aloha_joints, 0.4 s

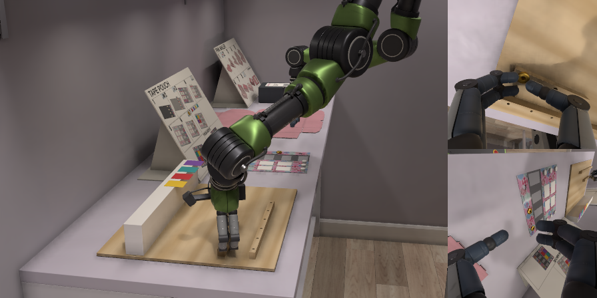R joints 11 5 82 4 -87 -104, 480 -195 81, -3 69 -72, -3 72 69, 40, tips 0 -29 130, 12 28 130, -12 28 131. L joints 62 28 41 33 -92 53, 360 618 26, -1 0 -100, 51 -86 0, 9, tips 0 13 129, 12 -14 131, -12 -12 131. Torso joints 777. Base. Camera -81 1583 562, 40 -87 -29, -91 -41 -3
[1.083, 0.493, 0.717, 0.580, -1.613, 0.931, 0.07, 0.000, 0.013, 0.129, 0.012, -0.014, 0.131, -0.012, -0.012, 0.131, 0.194, 0.084, 1.430, 0.066, -1.525, -1.810, 0.32, 0.000, -0.029, 0.130, 0.012, 0.028, 0.130, -0.012, 0.028, 0.131, 0.777, 0.000, 0.000, 0.000]

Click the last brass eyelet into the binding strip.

[1.083, 0.495, 0.711, 0.581, -1.612, 0.930, 0.00, 0.000, 0.009, 0.129, 0.012, -0.014, 0.131, -0.012, -0.006, 0.130, 0.193, 0.084, 1.431, 0.066, -1.525, -1.809, 0.32, 0.000, -0.030, 0.130, 0.012, 0.028, 0.130, -0.012, 0.028, 0.131, 0.777, 0.000, 0.000, 0.000]
